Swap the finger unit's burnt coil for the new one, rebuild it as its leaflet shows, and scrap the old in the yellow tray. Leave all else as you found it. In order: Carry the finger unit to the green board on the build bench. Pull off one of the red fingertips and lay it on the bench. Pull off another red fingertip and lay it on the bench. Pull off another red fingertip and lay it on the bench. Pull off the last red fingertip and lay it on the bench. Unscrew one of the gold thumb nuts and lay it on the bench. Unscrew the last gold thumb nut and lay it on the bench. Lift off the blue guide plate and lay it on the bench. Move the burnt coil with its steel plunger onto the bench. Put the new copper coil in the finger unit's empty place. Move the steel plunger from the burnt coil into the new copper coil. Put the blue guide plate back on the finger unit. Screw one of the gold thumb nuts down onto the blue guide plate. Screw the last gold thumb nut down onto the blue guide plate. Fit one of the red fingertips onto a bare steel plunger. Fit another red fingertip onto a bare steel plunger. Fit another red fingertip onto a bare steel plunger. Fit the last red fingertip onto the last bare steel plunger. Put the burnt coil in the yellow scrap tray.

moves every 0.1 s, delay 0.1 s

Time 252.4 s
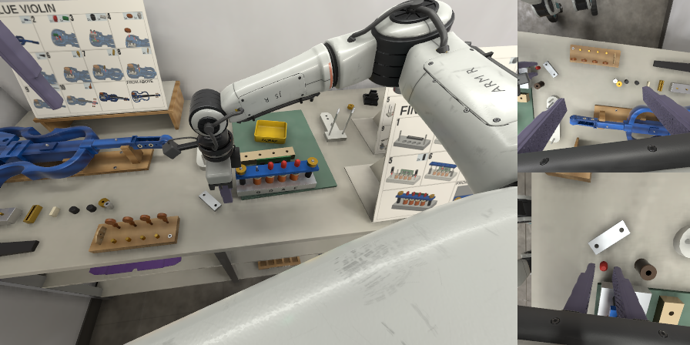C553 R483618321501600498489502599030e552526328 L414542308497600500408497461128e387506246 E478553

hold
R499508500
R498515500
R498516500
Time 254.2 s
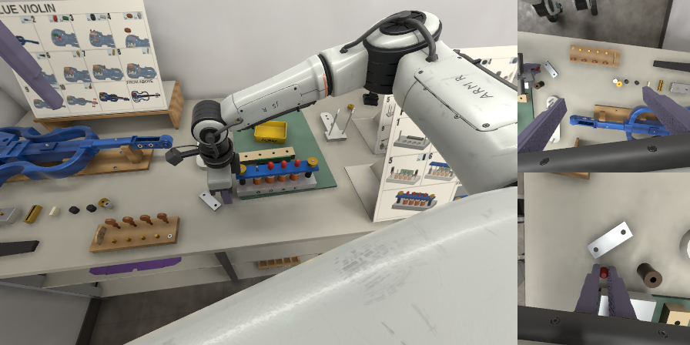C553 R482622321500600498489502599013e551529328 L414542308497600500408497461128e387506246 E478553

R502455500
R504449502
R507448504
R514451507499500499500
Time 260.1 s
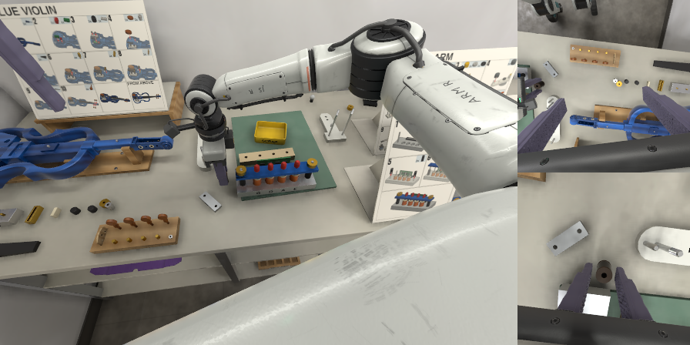C553 R477621337501600498488502599038e547532327 L414543308497600500408497461128e387506246 E478553

hold
R500500500500500500483
hold
hold
hold
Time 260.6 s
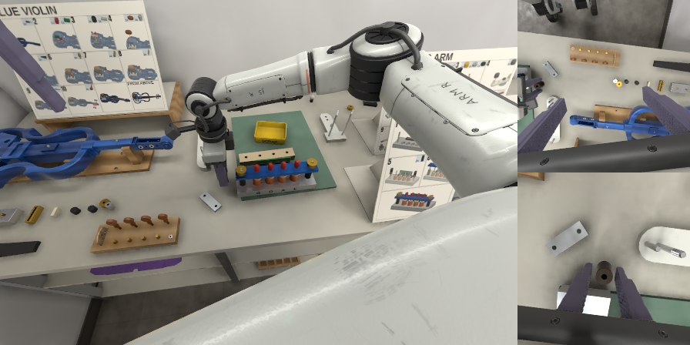C553 R477622337501600498488502599038e547532327 L414543308497600500408497461128e387507246 E478553

hold
R500500500500500500494
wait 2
R500491500
R501481502
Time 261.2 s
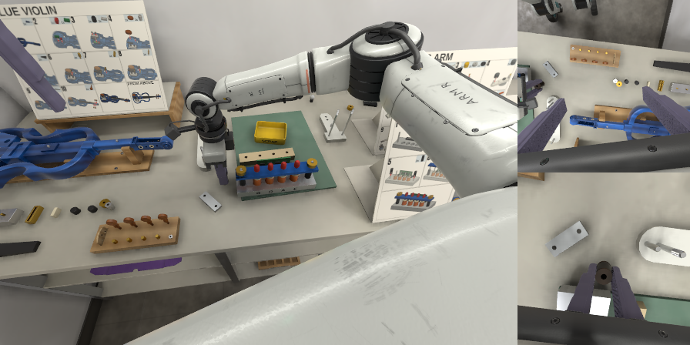C553 R477622337501600498488502599025e547532327 L414543308497600500408497461128e387506246 E478553

R505469508
R511462515
R518465525
R524474534
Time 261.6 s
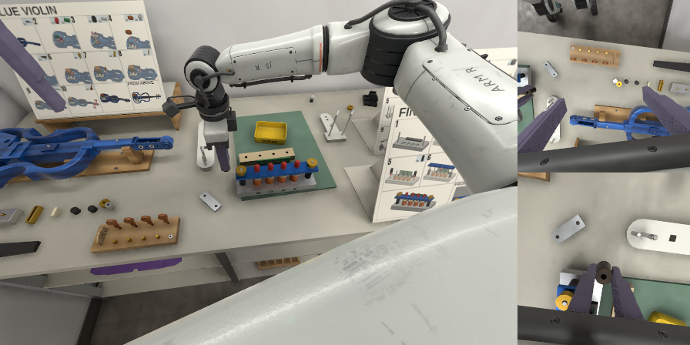C553 R481607342500600498488502599025e551526328 L414543308497600500408497461128e387506246 E478553

R527482539
R527487541
R528493541
R529496541
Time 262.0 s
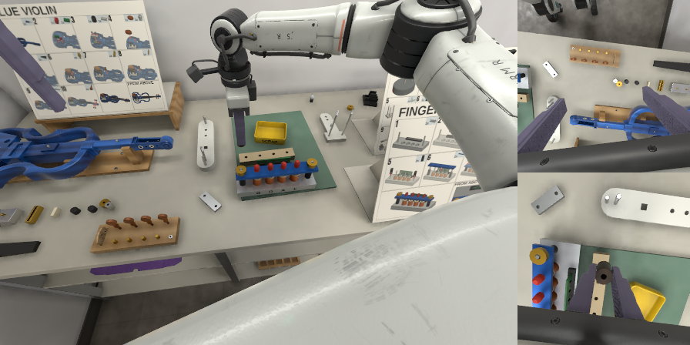C553 R492600359501600498488502599025e558523328 L414543308497600500408497461128e387507246 E478553

R529500542
R529502543
R529504541
R527506538
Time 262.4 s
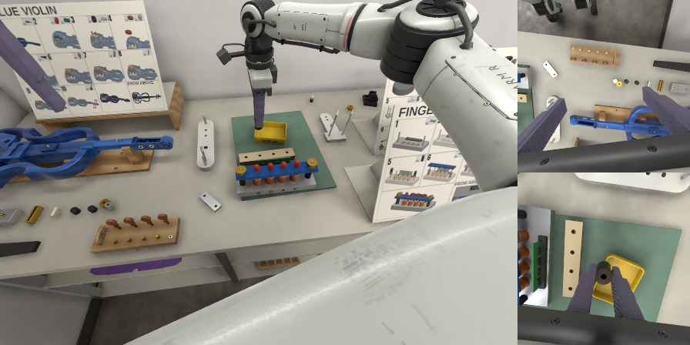C553 R505600378501600497488503599025e559525328 L414543308497600500408497461128e386507246 E478553

R520508529
R512508518
R505505508
hold
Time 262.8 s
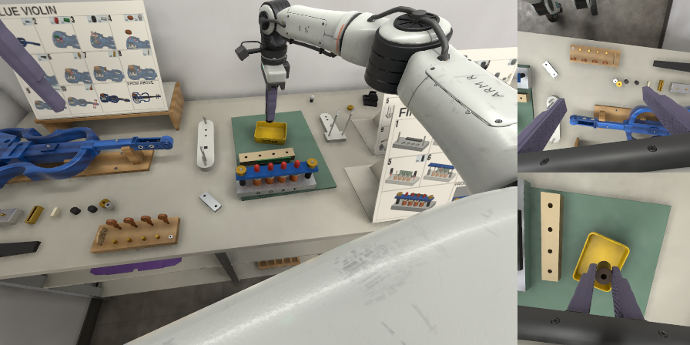C553 R513604389501600498488502599025e554529328 L414543308497600500408497461128e387506246 E478553

hold
hold
R501504499
R503509497
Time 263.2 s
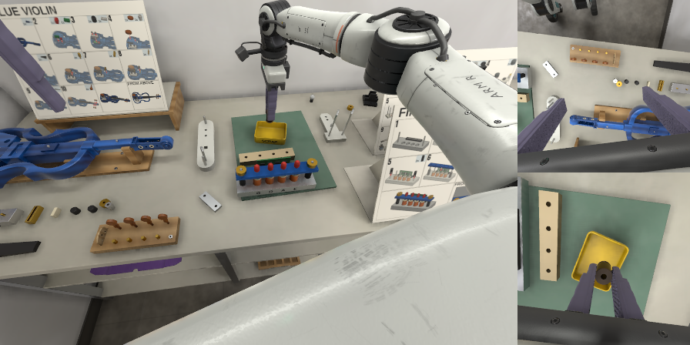C553 R513604389501600498488502599025e554530328 L414543308497600500408497461128e387506246 E478553

R503516498
R501520500
R499521500
R499520500
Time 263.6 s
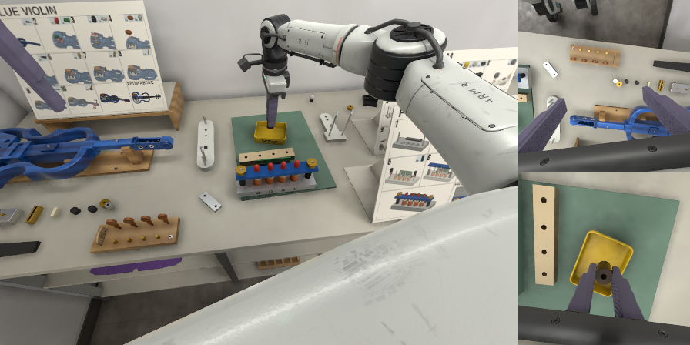C553 R514611388501600498488502599025e555533328 L414543308497600500408497461128e386507246 E478553

R500516500
R500511500
R500505500
hold
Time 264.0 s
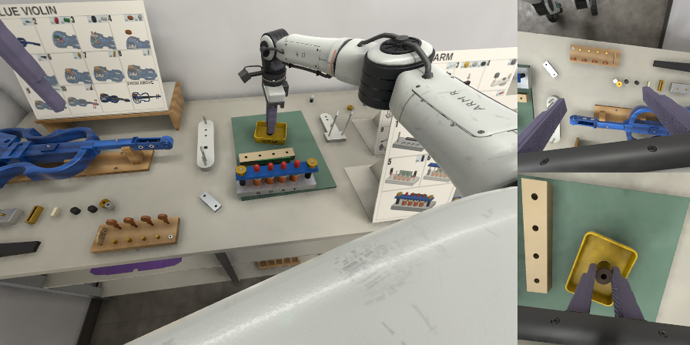C553 R514618388501600498488502599025e554536328 L414543308497600500408497461128e386506246 E478553

hold
hold
R500502500
R500503500
R500504500
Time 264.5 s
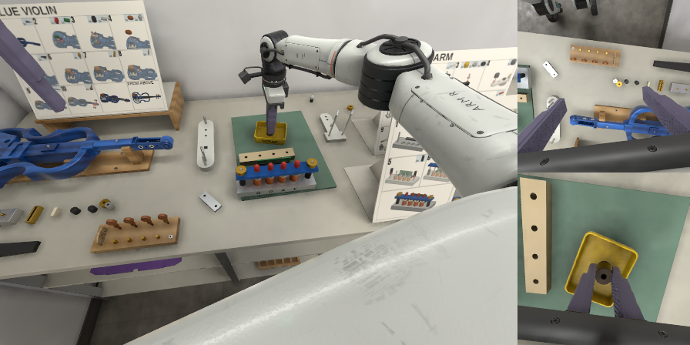C553 R514618388501600498488502599025e554537328 L414543308497600500408497461128e387506246 E478553

R500504500
R500500500
hold
hold
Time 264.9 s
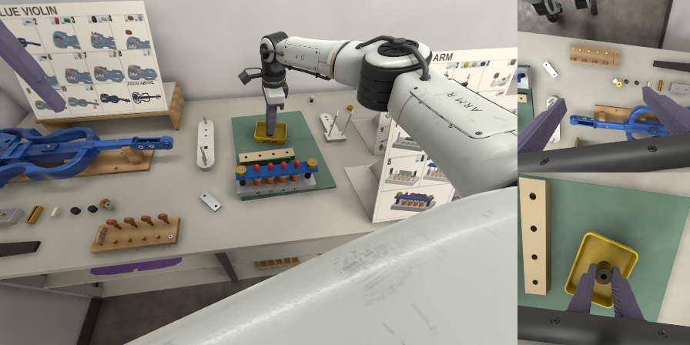C553 R514619388501600498488502599025e554537328 L414543308497600500408497461128e387506246 E478553

hold
hold
hold
R500500500500500500514
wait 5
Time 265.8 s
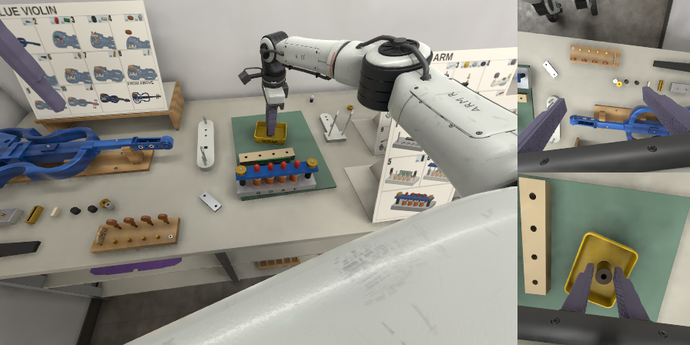C553 R514619388501600498488502599039e554537328 L414543308497600500408497461128e387507246 E478553

R501498500
R501492500
R500483500
R499469500
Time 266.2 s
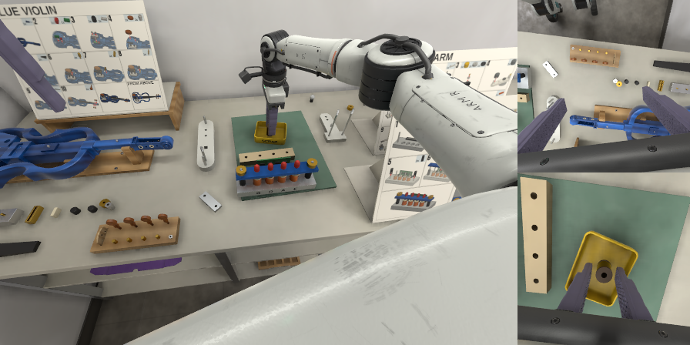C553 R514617388501600498488502599039e554536328 L414543308497600500408497461128e387507246 E478553

R499457498
R501452495
R504453490
R507456480
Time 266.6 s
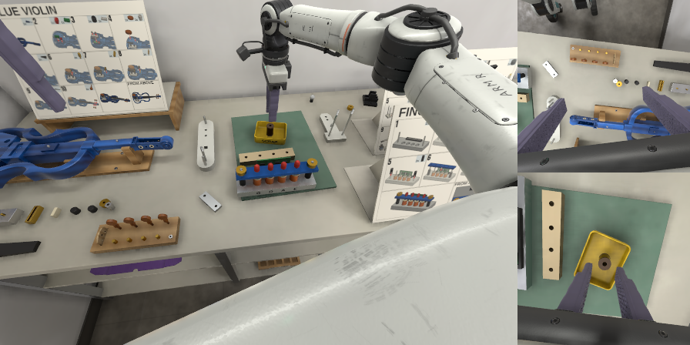C553 R514600387501600499488502599039e558527328 L414543308497600500408497461128e387507246 E478553

R510460472
R511465468
R510471469
R508480477
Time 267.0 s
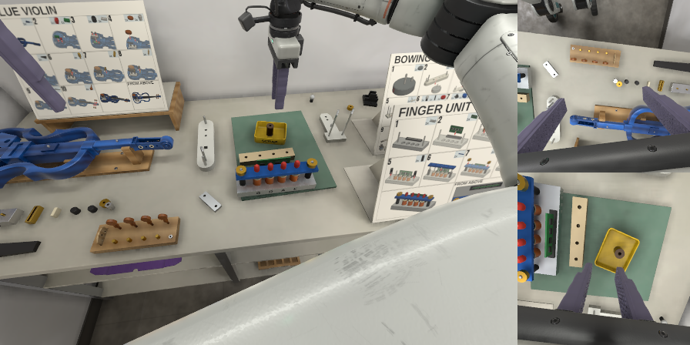C553 R518582376501600499488501599039e572518326 L414543308497600500408497461128e386507246 E478553

R505488485
R502495493
R500498498
hold
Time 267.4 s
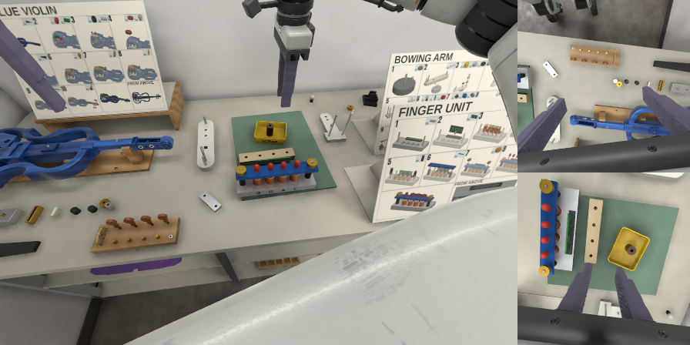C553 R521576369501600499488501599039e578515324 L414543308497600500408497461128e386507246 E478553

hold
hold
hold
hold
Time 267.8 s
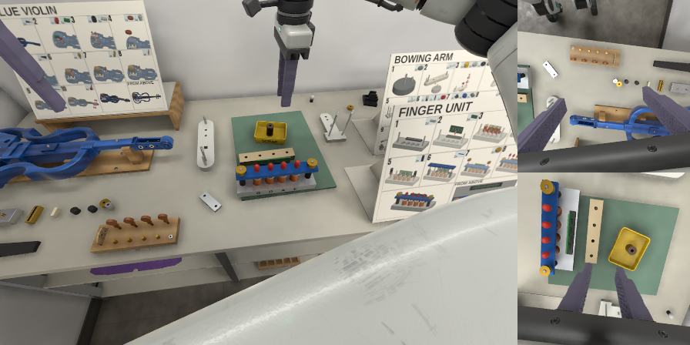C553 R520576369501600498488502599039e578515324 L414543308497600500408497461128e387507246 E478553

hold
hold
hold
hold
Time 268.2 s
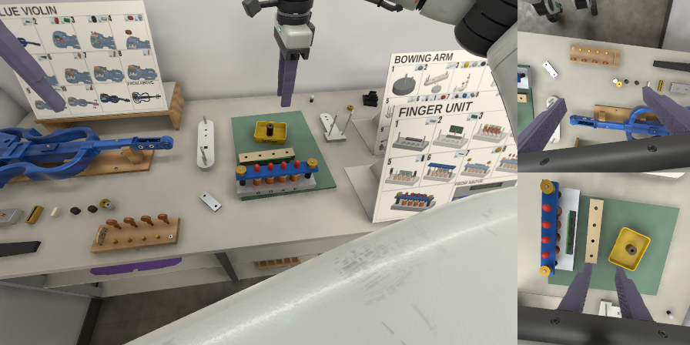C553 R521576369501600498488502599039e578515324 L414543308497600500408497461128e387506246 E478553

done
